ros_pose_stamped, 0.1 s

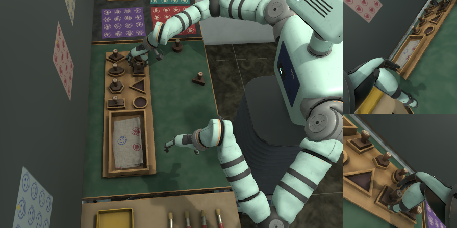R 609 -279 61, 0 0 -100, 99 -14 0, 46, tips 13 10 105, 18 68 106, 4 69 105. L 473 173 137, 0 0 -100, -97 26 0, 81, tips 13 10 103, 18 -89 104, 3 -90 106. Base. Camera 581 623 1095, -7 -53 -85, -100 9 3
right_pose: {position: {x: 0.6086, y: -0.2785, z: 0.0608}, orientation: {x: 0.756, y: 0.655, z: 0.002, w: 0.002}}
right_gripper: {position: 0.0457}
right_thumb: {thumb_x: 0.0127, thumb_y: 0.0100, thumb_z: 0.1048}
right_index: {index_x: 0.0180, index_y: 0.0681, index_z: 0.1056}
right_middle: {middle_x: 0.0037, middle_y: 0.0685, middle_z: 0.1051}
left_pose: {position: {x: 0.4727, y: 0.1734, z: 0.1373}, orientation: {x: -0.608, y: 0.794, z: 0.001, w: 0.003}}
left_gripper: {position: 0.0806}
left_thumb: {thumb_x: 0.0126, thumb_y: 0.0103, thumb_z: 0.1031}
left_index: {index_x: 0.0177, index_y: -0.0893, index_z: 0.1041}
left_middle: {middle_x: 0.0029, middle_y: -0.0899, middle_z: 0.1056}
base: {forward: 0.0000, left: 0.0000, turn_left: 0.000}

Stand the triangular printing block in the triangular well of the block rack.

right_pose: {position: {x: 0.6088, y: -0.2783, z: 0.0641}, orientation: {x: 0.756, y: 0.655, z: 0.002, w: 0.002}}
right_thumb: {thumb_x: 0.0130, thumb_y: 0.0092, thumb_z: 0.1047}
right_index: {index_x: 0.0180, index_y: 0.0683, index_z: 0.1056}
right_middle: {middle_x: 0.0038, middle_y: 0.0684, middle_z: 0.1051}
left_pose: {position: {x: 0.4727, y: 0.1732, z: 0.1373}, orientation: {x: -0.608, y: 0.794, z: 0.001, w: 0.003}}
left_thumb: {thumb_x: 0.0126, thumb_y: 0.0107, thumb_z: 0.1038}
left_index: {index_x: 0.0176, index_y: -0.0894, index_z: 0.1041}
left_middle: {middle_x: 0.0030, middle_y: -0.0901, middle_z: 0.1055}
base: {forward: 0.0002, left: 0.0001, turn_left: 0.000}
